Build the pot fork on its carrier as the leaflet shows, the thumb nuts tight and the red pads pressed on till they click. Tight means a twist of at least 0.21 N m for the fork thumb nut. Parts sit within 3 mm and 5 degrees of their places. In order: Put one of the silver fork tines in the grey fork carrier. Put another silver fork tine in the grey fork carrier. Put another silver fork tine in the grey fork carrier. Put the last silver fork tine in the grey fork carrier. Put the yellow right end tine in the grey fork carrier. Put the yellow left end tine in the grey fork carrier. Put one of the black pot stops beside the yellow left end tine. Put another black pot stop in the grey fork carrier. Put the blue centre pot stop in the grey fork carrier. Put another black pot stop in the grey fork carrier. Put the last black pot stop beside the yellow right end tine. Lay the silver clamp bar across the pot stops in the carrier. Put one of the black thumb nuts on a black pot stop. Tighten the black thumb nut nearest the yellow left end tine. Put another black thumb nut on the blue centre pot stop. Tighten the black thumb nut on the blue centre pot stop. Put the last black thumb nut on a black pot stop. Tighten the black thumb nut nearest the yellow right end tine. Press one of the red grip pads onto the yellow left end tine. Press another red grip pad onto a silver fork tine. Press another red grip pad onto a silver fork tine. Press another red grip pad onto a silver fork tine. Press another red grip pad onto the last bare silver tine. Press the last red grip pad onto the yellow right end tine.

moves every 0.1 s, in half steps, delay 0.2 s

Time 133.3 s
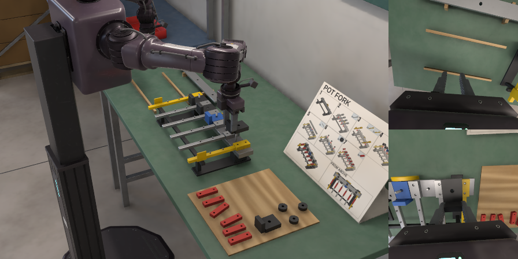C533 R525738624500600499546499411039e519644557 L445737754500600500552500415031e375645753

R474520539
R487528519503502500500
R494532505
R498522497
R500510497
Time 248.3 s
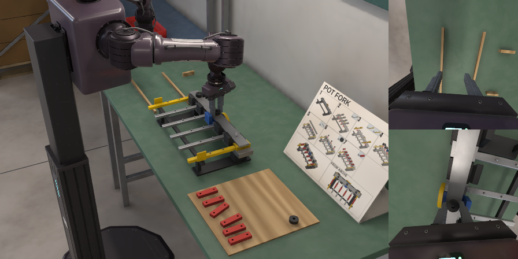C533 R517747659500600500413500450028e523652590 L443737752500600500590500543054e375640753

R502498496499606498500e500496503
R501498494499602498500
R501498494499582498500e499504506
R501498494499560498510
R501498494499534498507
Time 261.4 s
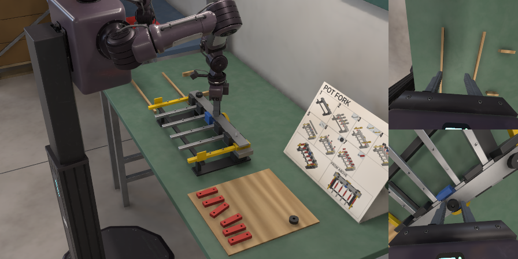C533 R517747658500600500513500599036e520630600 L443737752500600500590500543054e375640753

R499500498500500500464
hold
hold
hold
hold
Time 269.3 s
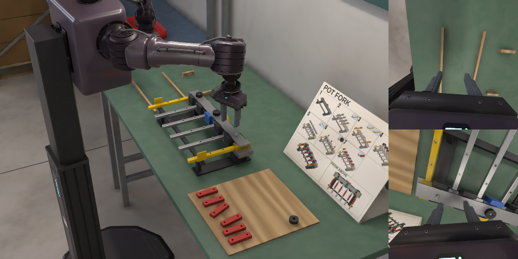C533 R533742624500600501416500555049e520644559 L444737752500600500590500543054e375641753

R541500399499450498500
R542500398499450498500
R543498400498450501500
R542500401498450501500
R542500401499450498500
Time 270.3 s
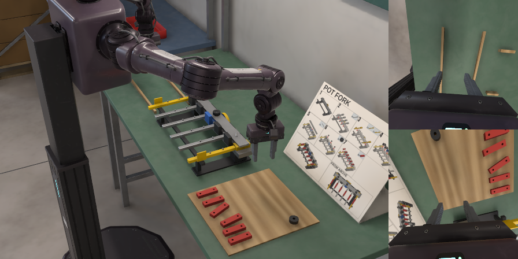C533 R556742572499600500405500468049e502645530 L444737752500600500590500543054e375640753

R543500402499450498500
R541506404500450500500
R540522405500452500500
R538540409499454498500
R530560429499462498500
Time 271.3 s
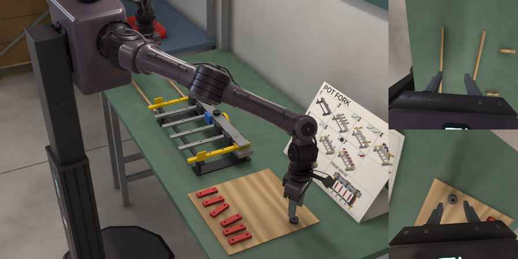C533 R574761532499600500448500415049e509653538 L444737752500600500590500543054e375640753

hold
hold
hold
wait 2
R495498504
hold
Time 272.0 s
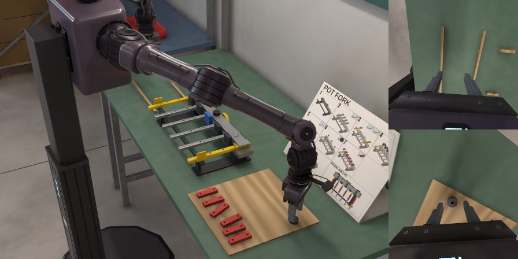C533 R574763532500600500448500415049e509654539 L444737752500600500590500543054e375640753

hold
hold
R496496501502490499500
R497498502502476499500
R495502504500454500500
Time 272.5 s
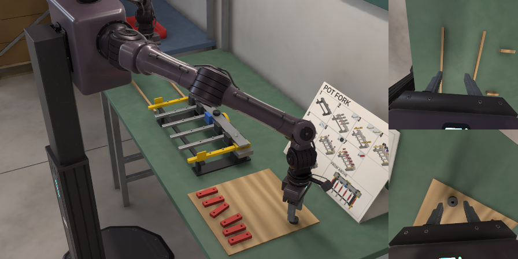C533 R573763533500600500450500413049e508654538 L444737752500600500590500543054e375640753

R495510506500436500500
R496522505500444500500
R495532504500460500500
R497528502502478499500
R497516500499494498460
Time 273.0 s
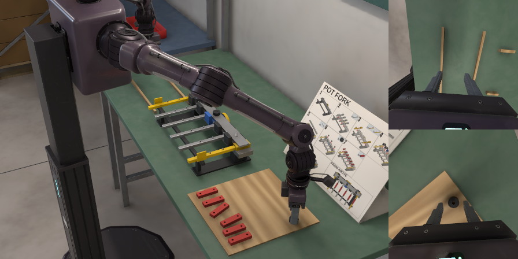C533 R573768534500600501494501400049e510655541 L444737752500600500590500543054e375640753

R496506501499500498460
R496500501500500500460
hold
hold
R498498501500502500461
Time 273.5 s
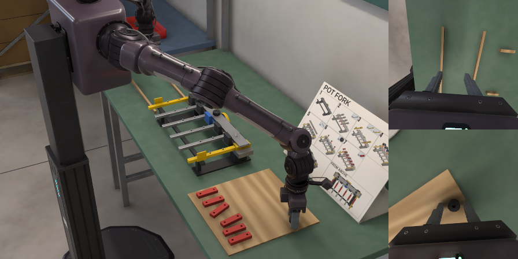C533 R573770534500600500497500400039e510657542 L444737752500600500590500543054e375640753

hold
hold
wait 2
R494492505502494499500
R491482514502486499500
R483458535500468500500
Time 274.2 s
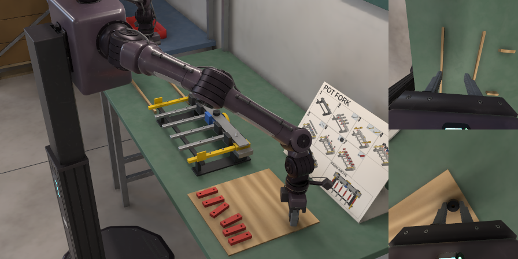C533 R573770534500600501498501400029e510656541 L444737752500600500590500543054e375640753

R472436557500448500500e473468463
R462414577500428500500
R457402590500414500500
R454410600500408500500
R454430600498406501500
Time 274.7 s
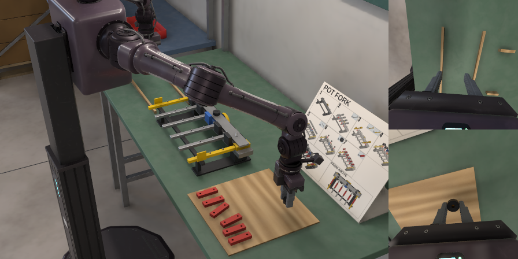C533 R565751551501600501551500414029e502647530 L444737752500600500590500543054e375640753

R454458600498406501500
R454480600498406501500
R455492599500408500500
R455496599501408502500
R453498598501406502500e536488543
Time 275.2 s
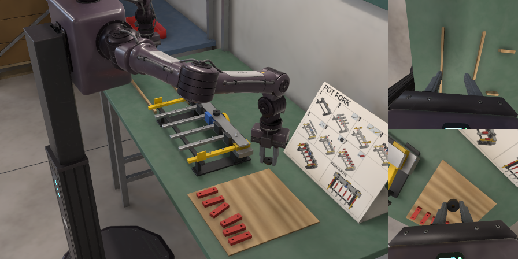C533 R554741576501600500598499478029e503645531 L444737752500600500590500543054e375640753

R453498598500406500500e540484552
R455498599500408500500
R456500596500410500500
R456498593500412500500
R460498585500420500500
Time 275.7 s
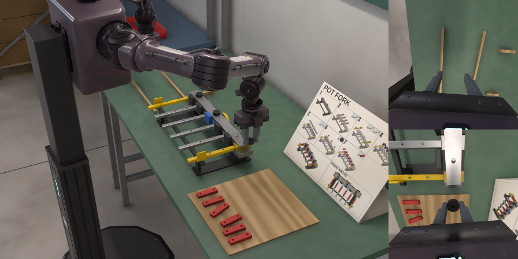C533 R542741604500600500578500563029e513642544 L444737752500600500590500543054e375640753

R470502564501440502500
R479506540501460502500e516492540
R490506517500480500500
R495506504
R499504498502500499500
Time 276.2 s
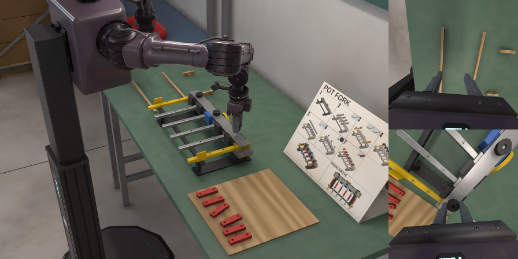C533 R534742622500600500529500596029e519640557 L443737752500600500590500543054e375641753

hold
hold
R499498498500500500500
hold
hold
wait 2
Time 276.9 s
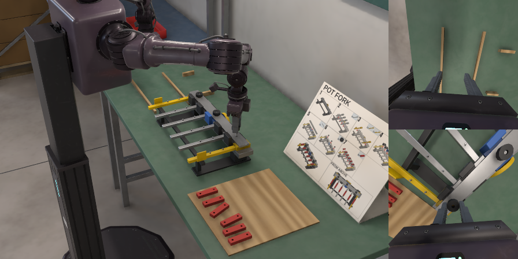C533 R534742622501600500529500596029e519640557 L444737752500600500590500543054e375640753

R499500496
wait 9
R500498500
R500500500
R500504500500500503500
R500510500
R499516498500500500500e505500514
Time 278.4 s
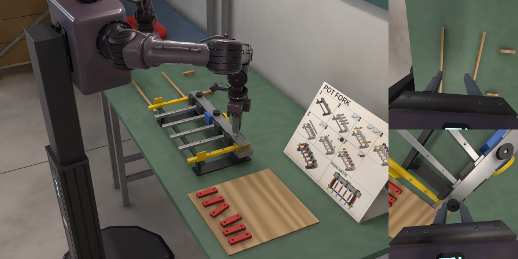C533 R534743622500600500529500596029e519641557 L444737752500600500590500543054e375640753

R498516497e504498512
R498514497e503500508
R497508500
R497504500
hold
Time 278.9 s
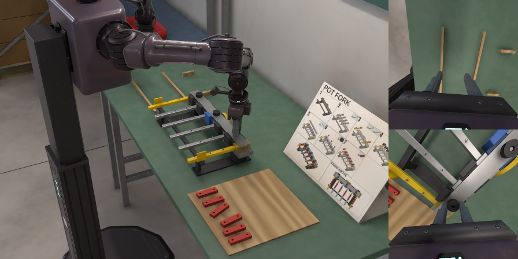C533 R535747622500600500529500596029e520641559 L444737752500600500590500543054e375640753

R497500500
hold
hold
R497500500500522500500
R497500500500550500500
R496500498500576500500
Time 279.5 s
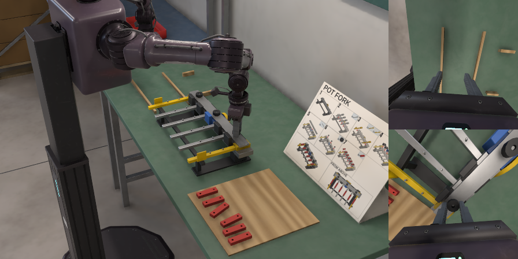C533 R535747622500600500535500594029e520641559 L444737752500600500590500543054e375640753

R496500498500596500500
R497500500500604500500
R497500500500606500500e500510500 Le506496501
R496500501500606500500
R497498502500606500500
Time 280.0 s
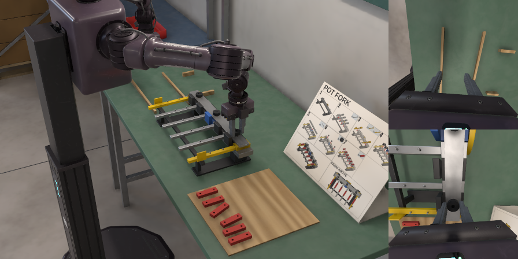C533 R534747621500600500594500533029e519645557 L443737752500600500590500543054e375640753

R498498501500606500500
R498498501500606500500
R498498501500606500500e500508500
R500498503500606500500
R500498503499606498500
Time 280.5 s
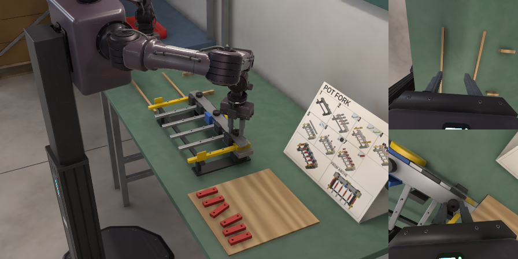C533 R533747621499600500579501439029e518648556 L444737752500600500590500543054e375640753

R501498502499606498500
R501498502499606498500
R501498502499606498500e502508506
R503498500499604498500
R503498500499604498500
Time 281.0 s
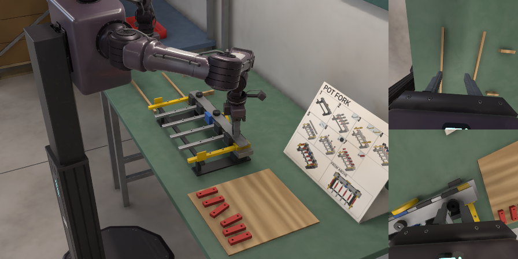C533 R533747622499600500490500400029e518651555 L443737752500600500590500543054e375640753

R503498500499606498500
R502498499499606498500e501510504
R502498499499606498500
R503498498500606500500
R502498496500604500500e501506504
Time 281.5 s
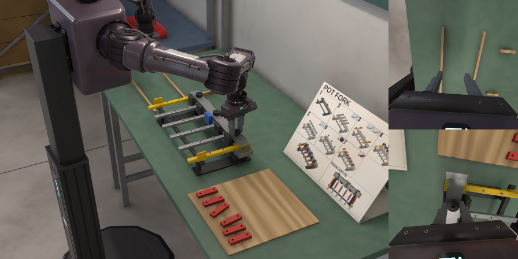C533 R534747623500600500411500455029e518654555 L444737752500600500590500543054e375640753

R502498496500604500500
R500498497500604500500e504494509
R500498497498602501500
R499498496500584500500
R499498496500560500510
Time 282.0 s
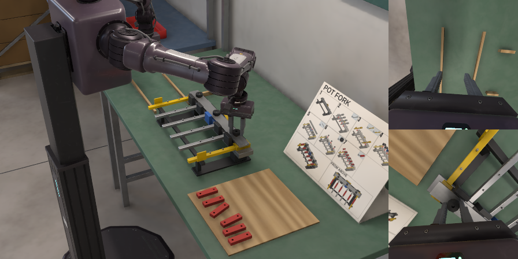C533 R534747623500600500418500557029e518655555 L444737752500600500590500543054e375640753

R498498497500532500507
R498498497500510500500
hold
hold
hold
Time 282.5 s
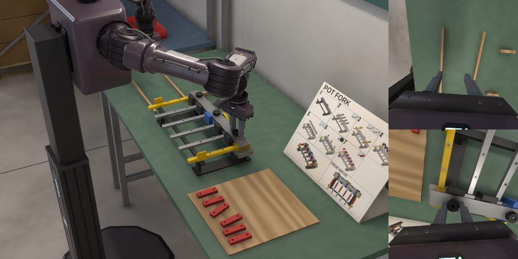C533 R534747622500600500431500573037e517656554 L444737752500600500590500543054e375640753

R499496498500498500500e505490511
R499490498500486500500e506480508
R498482501500472500500e506478508
R497486500500450500500e504484505
R497494500500430500500e504490509
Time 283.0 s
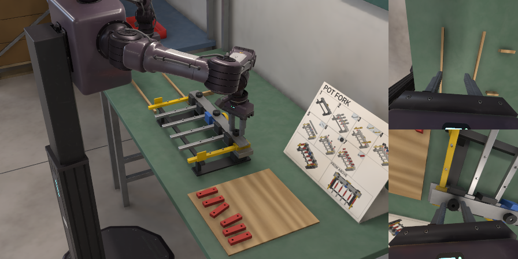C533 R534745622500600500424500565036e518652555 L444737752500600500590500543054e375640753

R498498497500412500500
R499498498500398500500
R496500498500392500500
R496500498500392500500e504488509
R496498498500392500500
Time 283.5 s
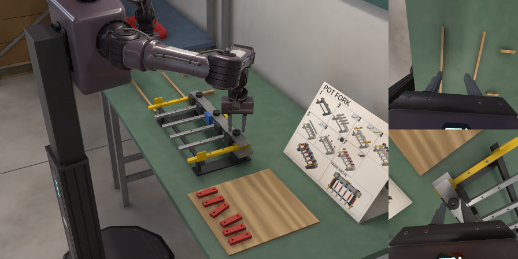C533 R534745622500600500401500484036e518650555 L444737752500600500590500543054e375640753

R498498497500392500500
R498500497501392502500e505488506
R498500497501392502500
R498498497502392499500
R498498497502392499500
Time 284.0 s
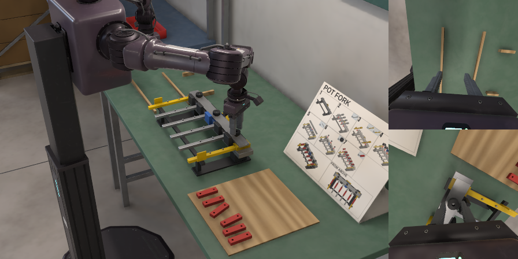C533 R534745622499600500473500404036e519647556 L444737752500600500590500543054e375641753

R499498496500392500500e504484505
R500498497500392500500
R500500497500390500500
R500500497500392500500
R499498498501392502500
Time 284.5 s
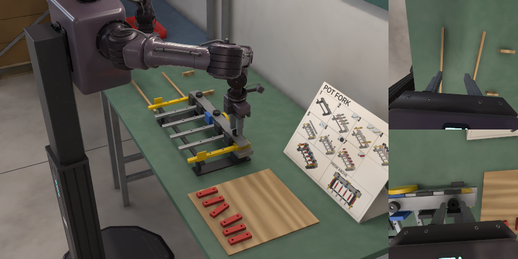C533 R534745622500600500562500421036e519643557 L444737752500600500590500543054e375640753

R498498497501392502500
R500498497502392499500
R500500497502392499500
R502498499500392500500e503482515
R502498499500392500500
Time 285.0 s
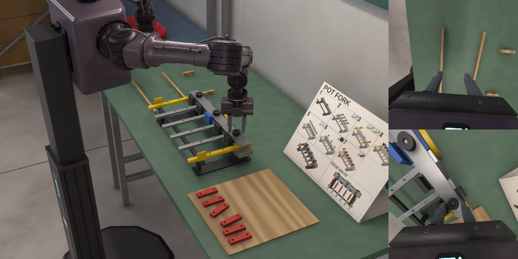C533 R534745622500600500597500523036e519641557 L444737752500600500590500543054e375640753

R500498500500392500500
R499500498500394500500
R499500498500410500500
R499498498500432500500e503484510
R498498497500462500500
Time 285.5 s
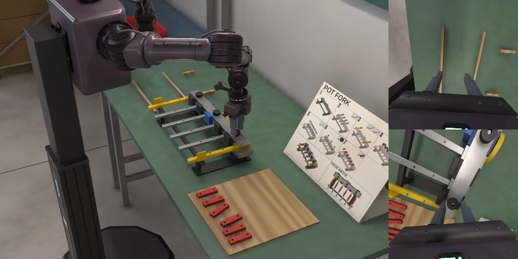C533 R535745622500600500539500592036e519637560 L444737752500600500590500543054e375640753

hold
R499500498
hold
R499500498
R498506497
R496512498
